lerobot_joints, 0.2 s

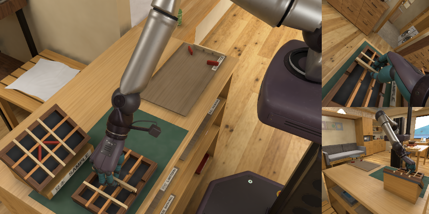R joints -5 78 37 87 12 9 -92, 442 365 49, 1 2 -100, -1 100 2, 5, tips 15 37 125, 24 58 125, 6 56 126, -10 42 59, -22 40 54. Torso joints 820. Base. Camera 120 689 810, 32 -61 -73, -88 -47 0
{"j1.pos": -5.1, "j2.pos": 78.0, "j3.pos": 36.7, "j4.pos": 87.5, "j5.pos": 12.0, "j6.pos": 9.1, "j7.pos": -91.6, "grip.pos": 5, "thumb_x.pos": 15.3, "thumb_y.pos": 37.4, "thumb_z.pos": 124.8, "index_x.pos": 23.8, "index_y.pos": 57.5, "index_z.pos": 125.4, "middle_x.pos": 6.3, "middle_y.pos": 56.5, "middle_z.pos": 125.7, "ring_x.pos": -9.7, "ring_y.pos": 41.6, "ring_z.pos": 58.7, "little_x.pos": -21.5, "little_y.pos": 40.3, "little_z.pos": 53.9, "t1.pos": 820.1, "forward.pos": 0.0, "left.pos": 0.0, "turn_left.pos": 0.0}

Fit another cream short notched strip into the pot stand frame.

{"j1.pos": -5.9, "j2.pos": 77.8, "j3.pos": 36.1, "j4.pos": 86.9, "j5.pos": 12.0, "j6.pos": 9.6, "j7.pos": -91.4, "grip.pos": 0, "thumb_x.pos": 15.4, "thumb_y.pos": 42.6, "thumb_z.pos": 123.4, "index_x.pos": 23.3, "index_y.pos": 55.0, "index_z.pos": 124.6, "middle_x.pos": 5.8, "middle_y.pos": 52.7, "middle_z.pos": 123.8, "ring_x.pos": -9.9, "ring_y.pos": 41.4, "ring_z.pos": 59.2, "little_x.pos": -21.1, "little_y.pos": 39.8, "little_z.pos": 54.4, "t1.pos": 820.1, "forward.pos": -0.1, "left.pos": 0.0, "turn_left.pos": 0.0}
